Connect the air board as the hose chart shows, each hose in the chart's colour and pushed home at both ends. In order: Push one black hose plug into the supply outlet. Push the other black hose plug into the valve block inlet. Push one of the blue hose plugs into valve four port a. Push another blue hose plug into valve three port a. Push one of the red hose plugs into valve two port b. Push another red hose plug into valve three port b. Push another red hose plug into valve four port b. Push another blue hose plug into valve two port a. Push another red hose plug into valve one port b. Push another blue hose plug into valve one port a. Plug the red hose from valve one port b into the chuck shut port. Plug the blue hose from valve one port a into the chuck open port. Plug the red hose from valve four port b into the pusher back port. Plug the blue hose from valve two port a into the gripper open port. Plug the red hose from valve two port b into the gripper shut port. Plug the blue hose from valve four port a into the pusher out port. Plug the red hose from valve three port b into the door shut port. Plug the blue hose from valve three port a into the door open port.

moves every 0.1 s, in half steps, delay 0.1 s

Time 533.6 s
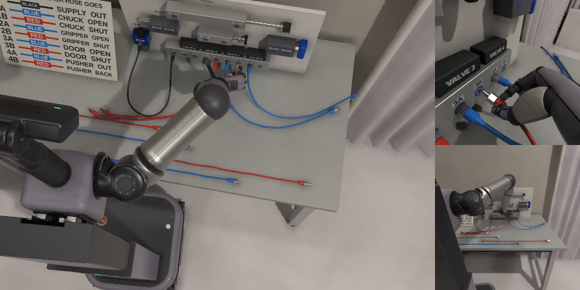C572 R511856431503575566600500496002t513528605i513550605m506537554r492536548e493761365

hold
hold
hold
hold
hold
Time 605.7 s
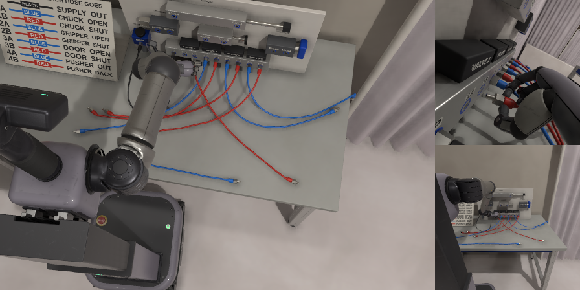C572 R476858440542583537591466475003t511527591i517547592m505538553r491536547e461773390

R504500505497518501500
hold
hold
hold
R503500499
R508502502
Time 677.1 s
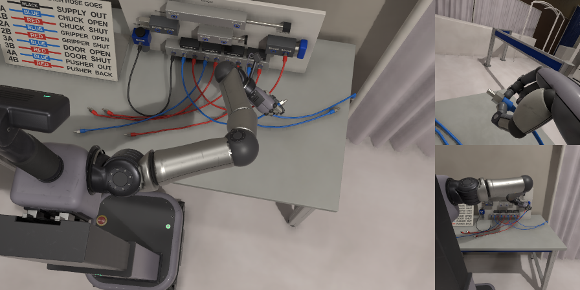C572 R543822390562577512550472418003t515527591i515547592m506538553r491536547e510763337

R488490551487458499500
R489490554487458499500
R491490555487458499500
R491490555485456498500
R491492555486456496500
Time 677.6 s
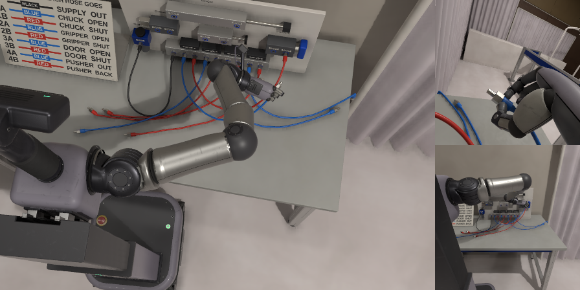C572 R541820402557579523573464442003t515527591i515547592m506538553r491536547e509761340

R491498558486458496500
R492514565486458496500
R494528573486458496500
R495538579485458494500
R496540577487460495500
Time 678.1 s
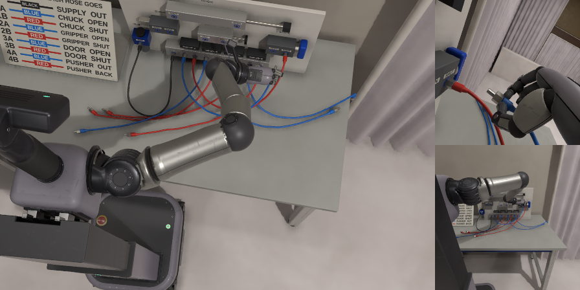C572 R539825419550580532586456475002t516527591i515547592m506538553r491536547e507759347

R500536567490472497500
R502528552
R500516531
R499506513
hold
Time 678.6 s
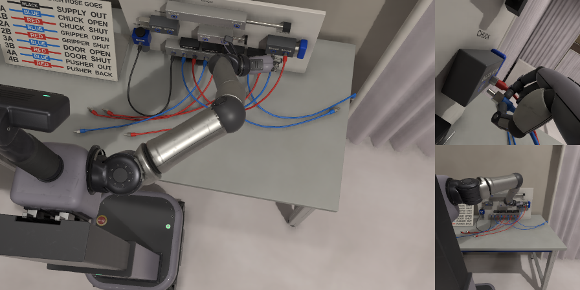C572 R540830428548581534588454485002t516527591i515547592m506538553r491536547e502760357

hold
hold
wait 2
R498496496
hold
hold
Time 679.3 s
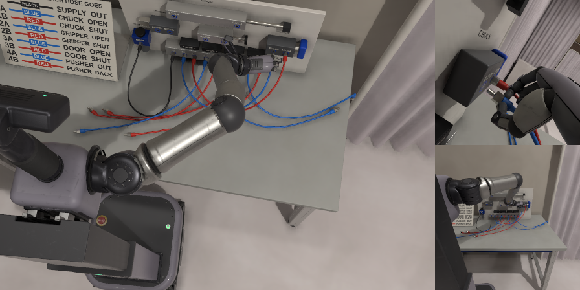C572 R540830428548581534588454485002t516527591i515547592m506538553r491536547e503760356

hold
hold
R500500504
R501500510
R502498513
R500496512
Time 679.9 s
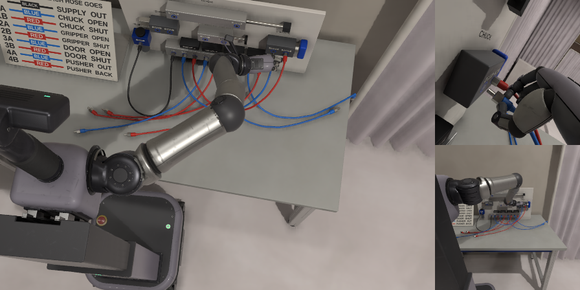C572 R540830429548581534588454485002t516527591i515547592m506538553r491536547e502760358

R499496509
R499498506
R497496505
R494496506
hold
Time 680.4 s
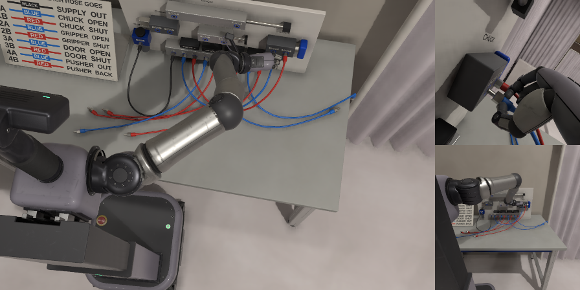C572 R540830430548581534588454485002t515528591i515547592m506538553r491536547e501760359

R494496506
R492496505
R491494507
R493494508
R497494510
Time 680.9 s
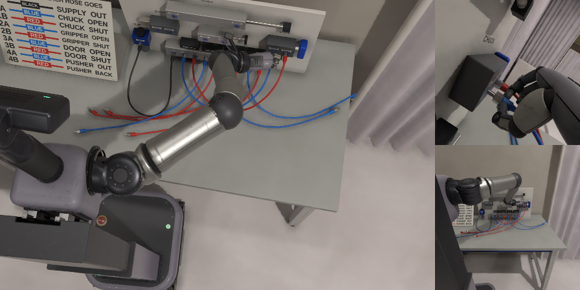C572 R540829430548581534588454484002t515528590i515548592m506538553r491536547e501760359

R497496512
R497496512
R498498515
R498498515
R498500515
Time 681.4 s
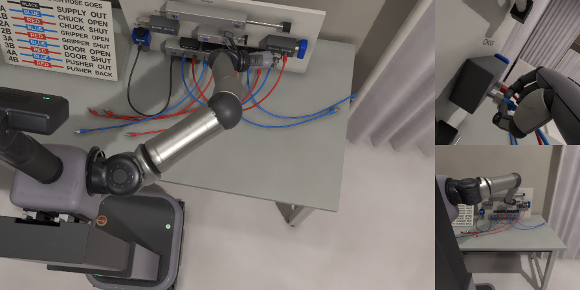C572 R540828430548581534588454484002t514528590i515548592m506538553r491536547e501760359

R498500515
hold
hold
R496502507
R496504500
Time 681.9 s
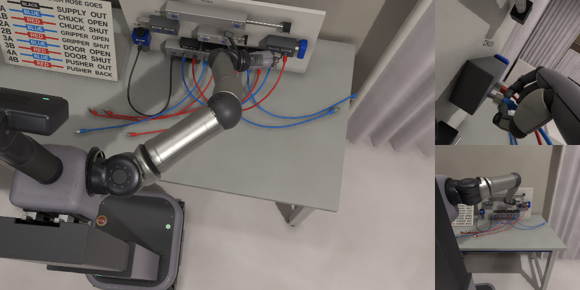C572 R540828431548581534588454484002t514528590i515548592m506538553r491536547e501760359

R497504493
R498500492
hold
R497496493
hold
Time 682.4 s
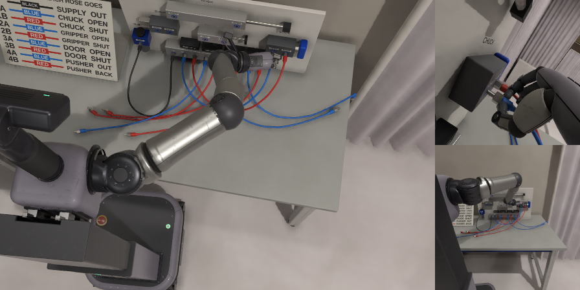C572 R539828430548581534588454485002t515528590i515547592m506538553r491536547e502760358

hold
hold
hold
hold
hold
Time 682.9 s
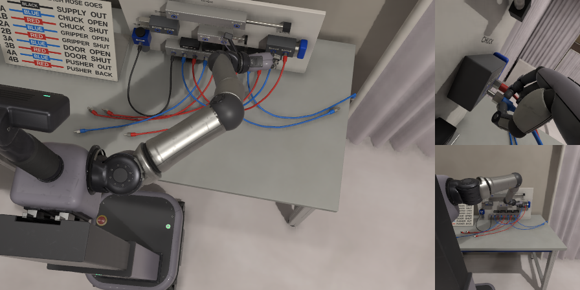C572 R539829429548581534588454485002t516528590i515547592m506538553r491536547e502760358

hold
R496496500
R496496502
hold
R498498503
R496498502t500513493i503487491
R498498503
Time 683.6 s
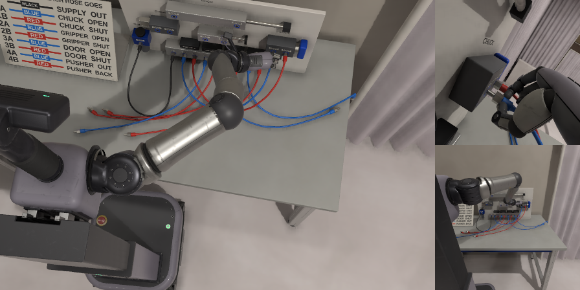C572 R539828430548581534588454485002t515528590i515547592m506538553r491536547e501760358

hold
R498498503
hold
R497498505
R497498505
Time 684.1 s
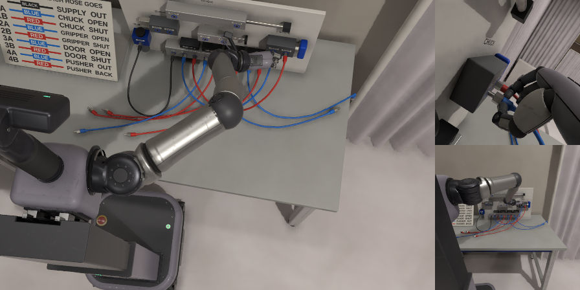C572 R540829431548581534588454484002t515528590i515548592m506538553r491536547e501760359

hold
hold
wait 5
R495498504499498497500t502515492i504484489
R496498507499498495500
R496498507500498500500i504484488
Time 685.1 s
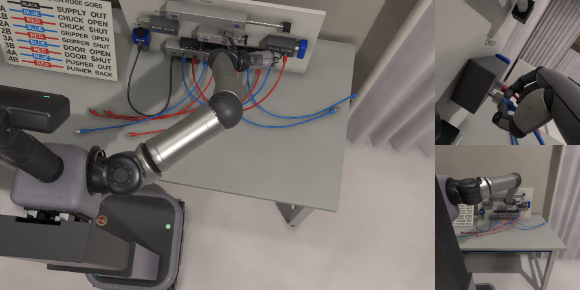C572 R540828431549580534587453485002t515528590i515548593m506538553r491536547e501760359

R496498507501500505500
R495498509501500505500
R495498509500500500500
hold
R496498507499498497500
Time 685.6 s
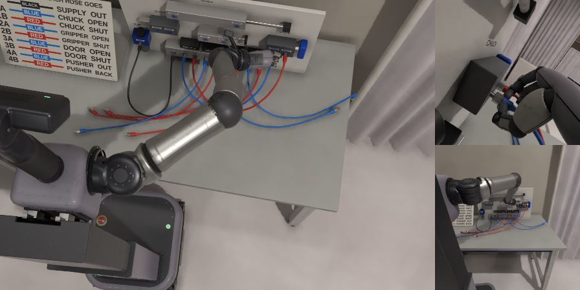C572 R540828432548581534588455484002t515528590i515548592m506538553r491536547e500760360

hold
hold
Rt502516491i504483488
R495498509
Rt502517490i504483487
R494498510
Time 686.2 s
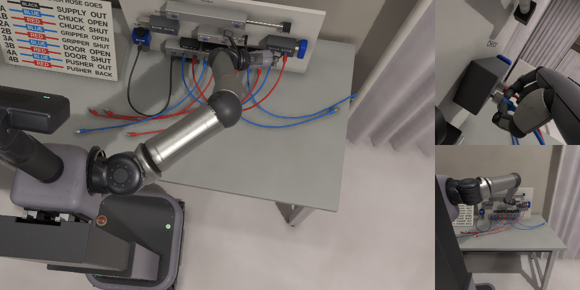C572 R540828432548581534588454484002t515528590i515548593m506538553r491536547e500760360

R495500513499498495500
R494500515499498490500
R494498515499498495500
R492498516500498504500
R494498518502498513500
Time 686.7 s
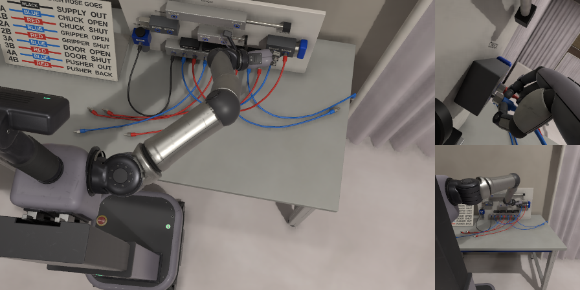C572 R540828432550580533586452485002t514528590i515548593m506538553r491536547e500760361

R494498518503498511500
R493500519500498504500
R493500519499498497500
R492500521499498495500
hold
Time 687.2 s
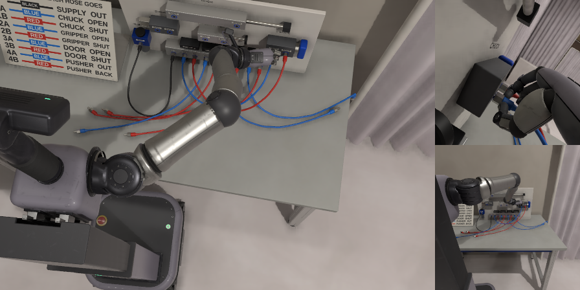C572 R540828433548581534588455484002t514529590i515548593m506538553r491536547e499760361

R492500516
hold
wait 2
R496500507
R497500501t502512494i503485490
R498500496t501504498i501495497
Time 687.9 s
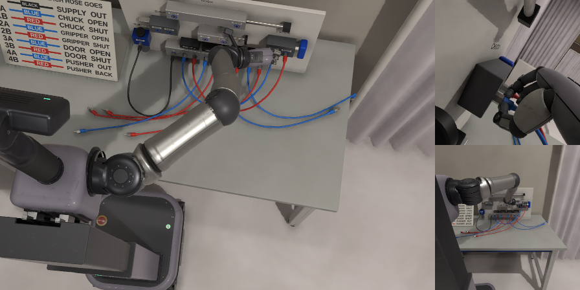C572 R540828433548581534588454484002t514529590i515548593m506538553r491536547e500760361

R496498495t500499500i500501500
R493492491503498502500t499498500i499502500
R493484489509496508500t499496500i499503500
R492482481514494511500t499495500i499504500
R493482477516494512500t500495500i499507499m500499504r500499504
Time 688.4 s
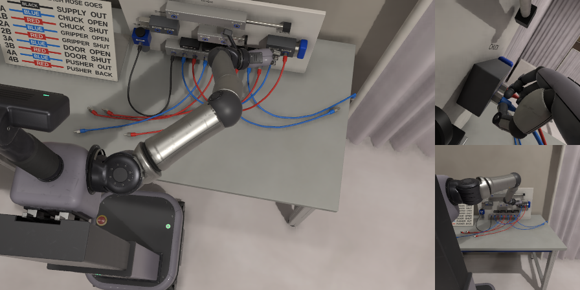C572 R539827432545581538589457485006t514526590i515551593m506538553r491536547e502759356

R496484475517494510500t500497500i499505499m500500505
R498488476515494509500i500503499m500500505r500499505
R499492483510496506500m500500505r500499504
Rr500499504
Rm500499503
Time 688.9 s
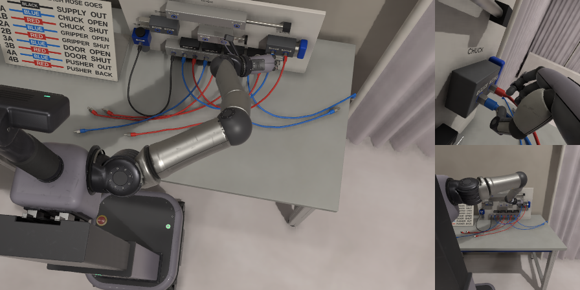C572 R538825428538579548592465484012t514522590i514557592m506537560r491534553e507759347

hold
hold
R491482488503496507500
R484466476504492512500t501499500i500501500
R471444459507486520500
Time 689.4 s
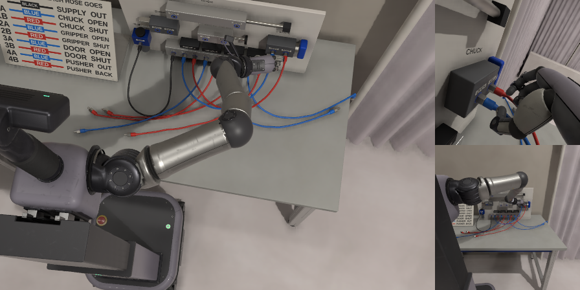C572 R538823427536579549593467485012t514522590i514557592m506536562r491534555e509759342

R457434451509480524500t500499500
R433446456508470521500
R414468465506464517500
R404486473504460512500e490590419
R403492475503458511500
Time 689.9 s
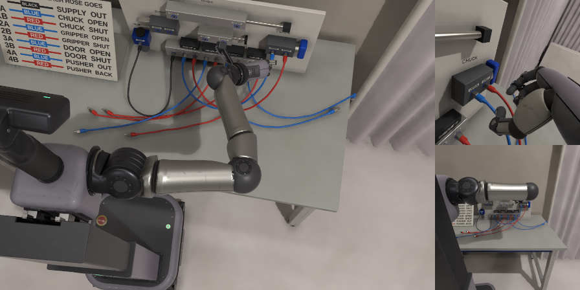C572 R522813418511581558598483505013t514521590i514558592m506536562r491534555e511778317

R401496474503458511500
R400494473503458511500
R399494475503460511500
R399496475500460512500
R400510476499460509500
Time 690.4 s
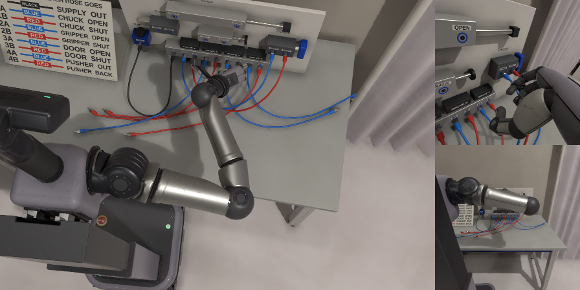C572 R502812413488580559594490532013t514521590i514558592m506536562r491534555e508788306

R405526476499460506500e483526466
R407540477499460506500
R407548480497462505500
R407550480497462505500
R409552481496462502500
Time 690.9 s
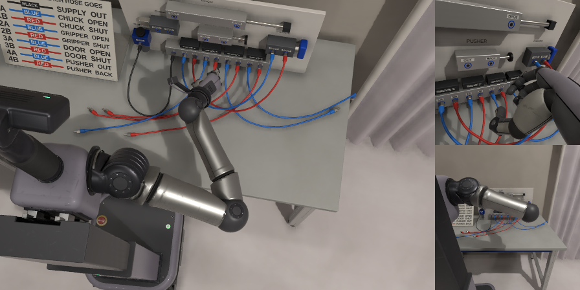C572 R481819407468579552581495559013t514521590i514558592m506536562r491534555e505791301

R409552481496462502500e500496500
R409550481496462502500
R410550483497462505500
R411550484498460503500
R415552482498460503500e513486536
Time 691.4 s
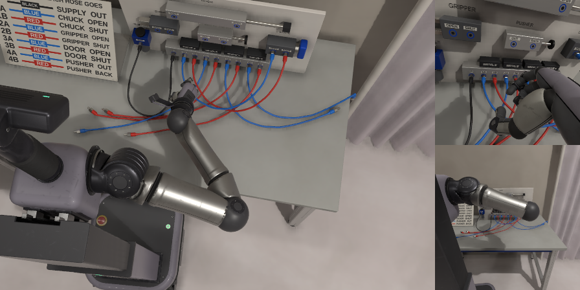C572 R461830403453579538561498579013t514521590i514558592m506536562r491534555e506789304

R420552478498460503500
R428558469497460501500
R435564461497458501500
R438570459500458500500e500514519
R437572458500458500500
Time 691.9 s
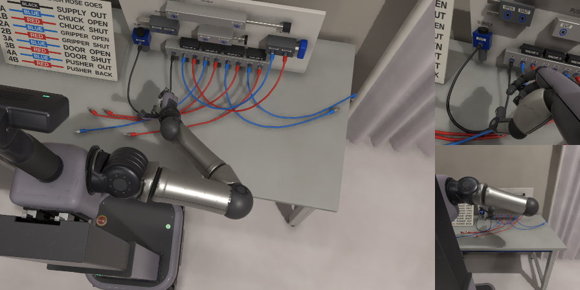C572 R444843396443579521534500594013t514521590i514558592m506536562r491534555e508788310

R436572459500458500500
R435570457500458500500
R440574457499460502500e482546510
R444574457499466502500e476552502
R456564464500474500500e477548496
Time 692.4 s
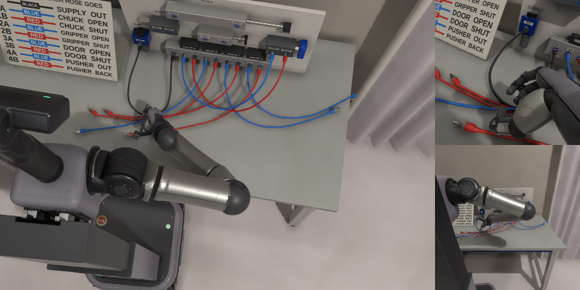C572 R431859386439579503503499600013t514521590i514558592m506536562r491534555e505798312

R468550472500482500500
R482528483
R491512492498496499500
hold
hold
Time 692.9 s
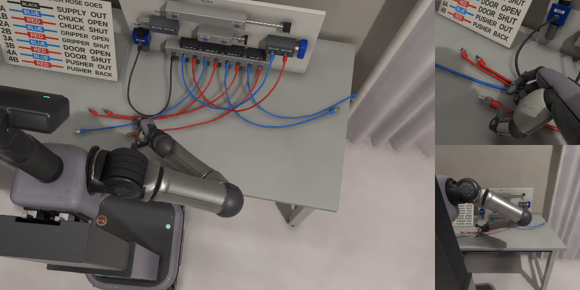C572 R426868381439579496493499600013t514521590i514558592m506536562r491534555e503803312

hold
hold
R499500502
hold
R501502503
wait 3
